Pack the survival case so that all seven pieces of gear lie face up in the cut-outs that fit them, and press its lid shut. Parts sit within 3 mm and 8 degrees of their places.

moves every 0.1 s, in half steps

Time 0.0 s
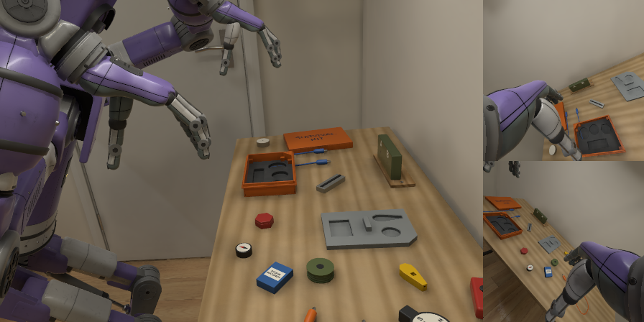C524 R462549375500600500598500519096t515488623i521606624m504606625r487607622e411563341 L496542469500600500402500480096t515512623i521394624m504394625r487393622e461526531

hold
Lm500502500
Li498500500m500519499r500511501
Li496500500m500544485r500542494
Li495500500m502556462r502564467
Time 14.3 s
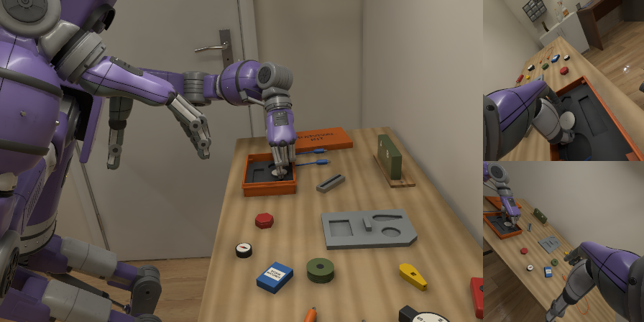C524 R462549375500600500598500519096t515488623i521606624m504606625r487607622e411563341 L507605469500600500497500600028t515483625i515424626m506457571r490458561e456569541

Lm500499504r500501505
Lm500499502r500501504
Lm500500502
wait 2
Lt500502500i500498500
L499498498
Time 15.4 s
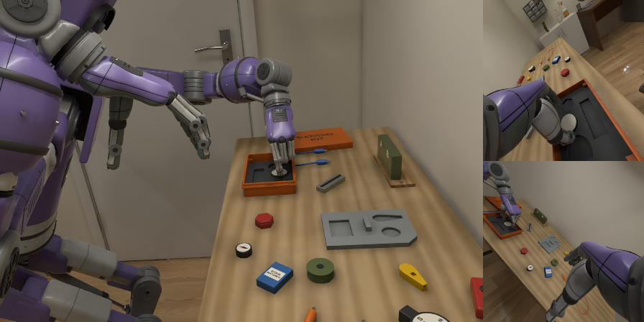C524 R462549375500600500598500519096t515488623i521606624m504606625r487607622e411563341 L507602468500600500497500600031t515485625i515422626m506457574r490459566e456567541

L497462482500490500500
L496462474500480500500e506476500
L493468464500474500500
L491478457500468500500
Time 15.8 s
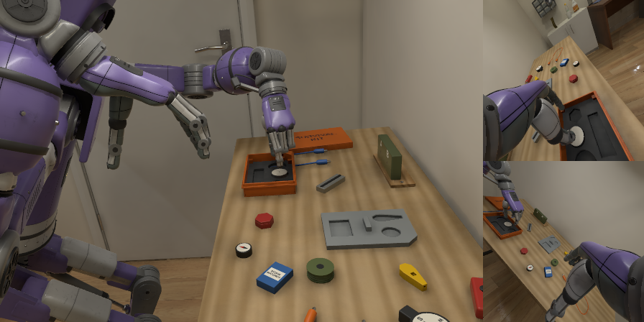C524 R462549375500600500598500519096t515488623i521606624m504606625r487607622e411563341 L506594463500600500485500599031t515485625i515422626m506457574r490459566e457563540

L489488451500466500500
L486494450500464500500
L486498448500464500500
L486500450500466500500
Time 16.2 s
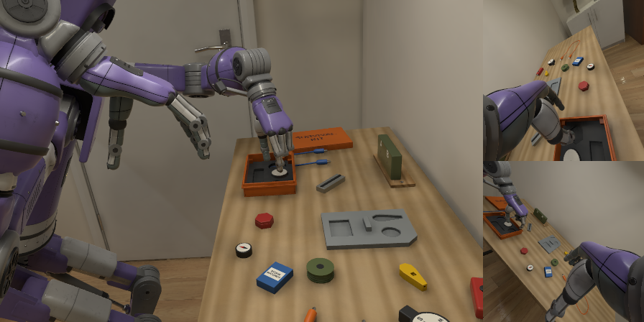C524 R462549375500600500598500519096t515488623i521606624m504606625r487607622e411563341 L503592452500600500459500591031t515485625i515422626m506457574r490459566e459562537

L487502452500466500500
L488502454500466500500
L485502452500466500500
L485500452499466498500e513492460
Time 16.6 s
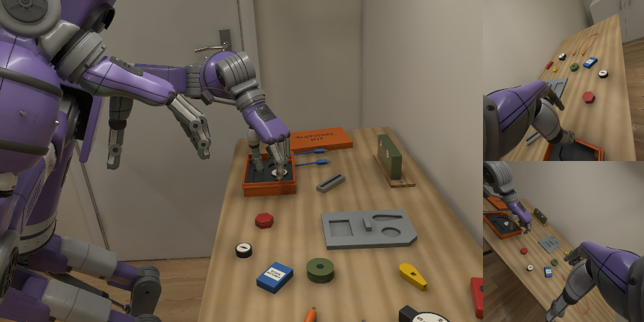C524 R462549375500600500598500519096t515488623i521606624m504606625r487607622e411563341 L501593443499600501440499580031t515485625i515422626m506457574r490459566e461562529

L486500450499466498500
L488500449500466500500
L489500451500466500500
L489500451500466500500e509480443
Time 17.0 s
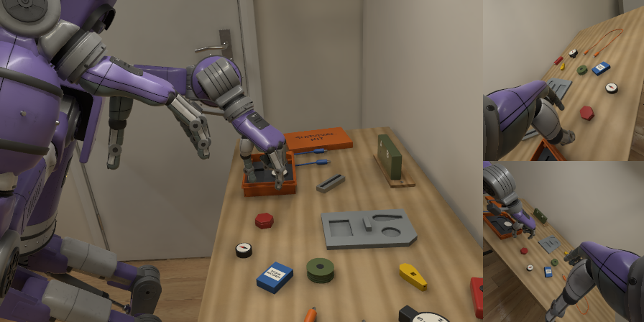C524 R462549375500600500598500519096t515488623i521606624m504606625r487607622e411563341 L498593432500600500422499562031t515485625i515422626m506457574r490459566e464560518

L490504455500466500500e509468447
L490508461499468498500e506466452
L493516471499478498500e504474465
L495522485500490500500
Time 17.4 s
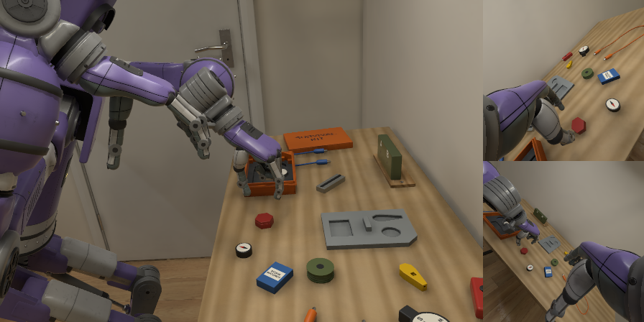C524 R462549375500600500598500519096t515488623i521606624m504606625r487607622e411563341 L495595422500600500409500541031t515485625i515422626m506457574r490459566e465554508

L498524494
L497520499
L497514499
L499508498
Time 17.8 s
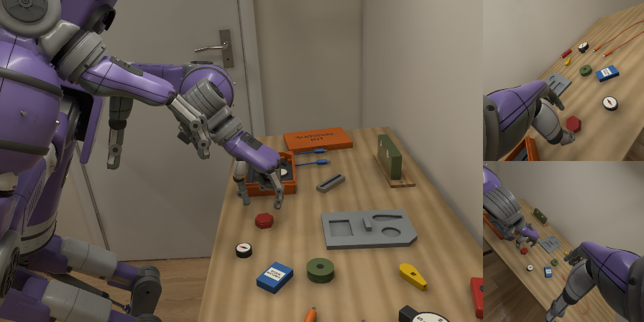C524 R462549375500600500598500519096t515488623i521606624m504606625r487607622e412563341 L495599421500600500408500539031t515485625i515422626m506457574r490459566e465556507

hold
hold
hold
Lt500505500i500495500
Lt500506500i500494500
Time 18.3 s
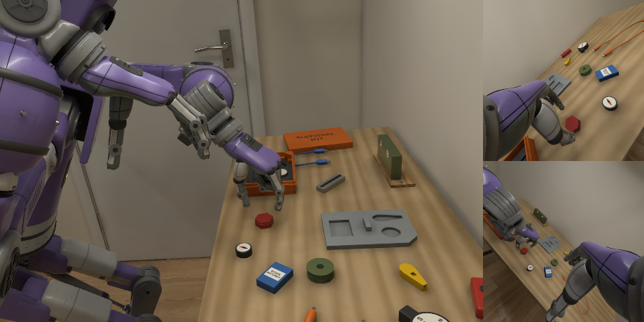C524 R462549375500600500598500519096t515488623i521606624m504606625r487607622e412563341 L495599421500600500408500539034t515487625i515419626m506457574r490459566e465556507

hold
hold
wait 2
L500502500
L498506501
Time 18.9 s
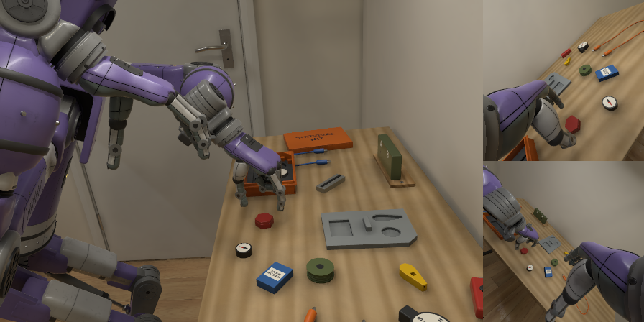C524 R462549375500600500598500519096t515488623i521606624m504606625r487607622e412563341 L495599421500600500408500539039t515490625i515416626m506457574r490459566e465556507

L496510501
L494512502
L494516502
L494518502500502500500
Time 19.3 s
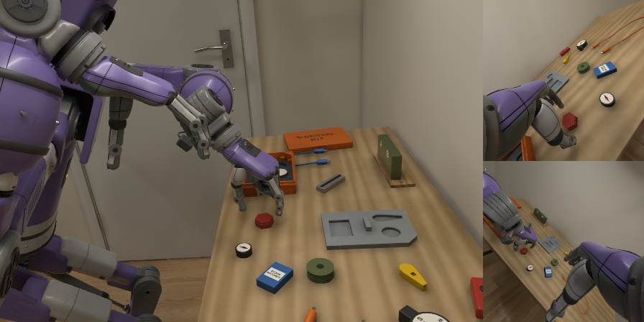C524 R462549375500600500598500519096t515488623i521606624m504606625r487607622e412563341 L494603422500600500408500539039t515491625i515416626m506457574r490459566e464558507

L494520502
L497518503e499504503
L499516503
L500512500
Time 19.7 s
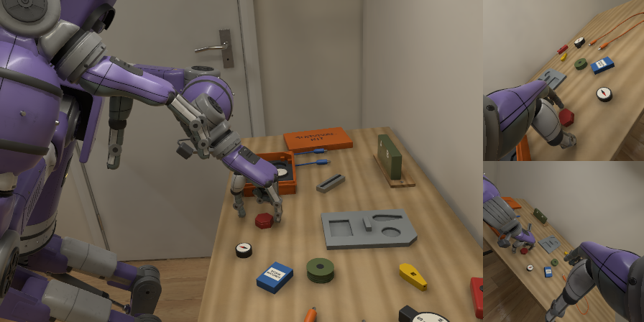C524 R462549375500600500598500519096t515488623i521606624m504606625r487607622e411563341 L493606422500600500408500540039t515491625i515416626m506457574r490459566e464559508

L500510500
hold
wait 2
Lt500494500i500504500
hold
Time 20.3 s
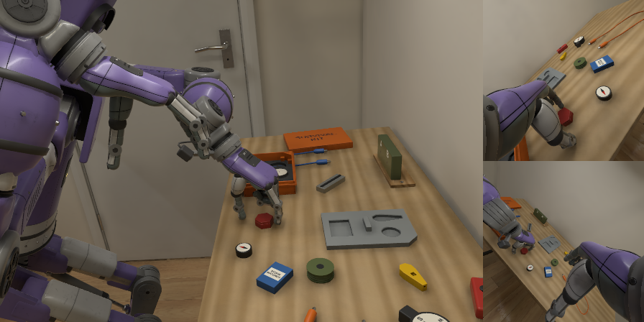C524 R462549375500600500598500519096t515488623i521606624m504606625r487607622e411563341 L493607422500600500408500540038t515490625i515416626m506457574r490459566e464560508

Li500504500
Lt500496500i500505500
Lt500497500i500505500
Lt500497500i500505500
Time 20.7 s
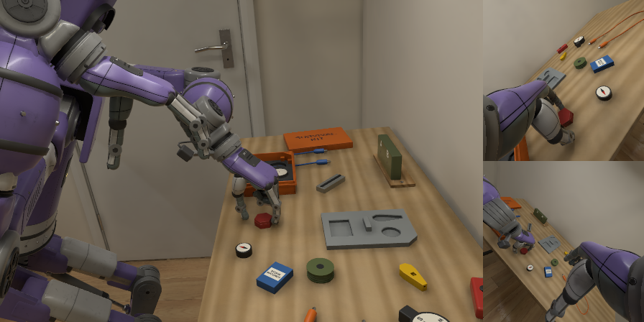C524 R462549375500600500598500519096t515488623i521606624m504606625r487607622e411563341 L493607422500600500408500540029t515484625i515422626m506457574r490459566e464560508

Lt500496500i500506500
Lt500496500i500506500
Lt500495500i500506500
Lt500495500i500506500
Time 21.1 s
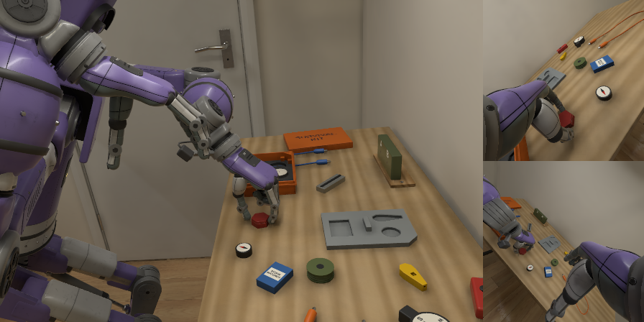C524 R462549375500600500598500519096t515488623i521606624m504606625r487607622e411563341 L493607422500600500408500540023t515480625i515428626m506457574r490459566e464560508

Lt500495500i500507500
Lt500495500i500507500
Lt500498499i500504499
Lt501493498i501507497m500500499r500500499
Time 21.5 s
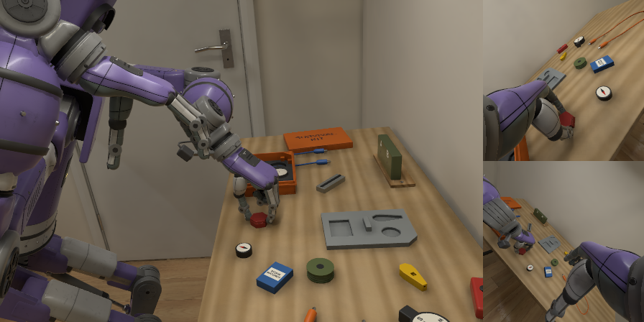C524 R462549375500600500598500519096t515488623i521606624m504606625r487607622e411563341 L493607422500600500408500540017t515477625i515433626m506457574r490459566e464560508

Lt501489497i502511496m500500497r500500497
Lt501487497i502511497
Lm500500497r500500497
Lm500500497r500500497
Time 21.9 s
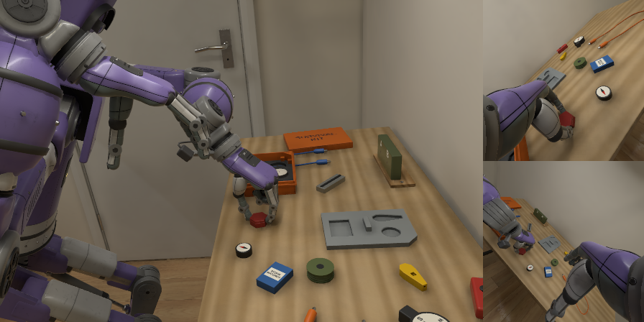C524 R462549375500600500598500519096t515488623i521606624m504606625r487607622e411563341 L493607422500600500408500540016t515476624i516433625m506457571r490459563e464560508

Lm500500497
Lm500500497r500500497
hold
Lm500500497r500499497
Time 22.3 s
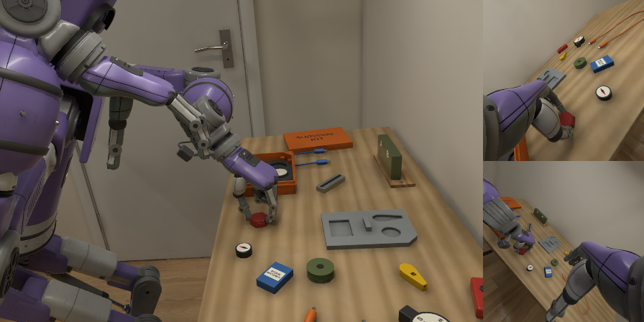C524 R462549375500600500598500519096t515488623i521606624m504606625r487607622e411563341 L493607422500600500408500540016t515476624i516433625m506457568r490459559e464560508

L500498500
L502496499
L502490499m500499497r500499498
L501484502
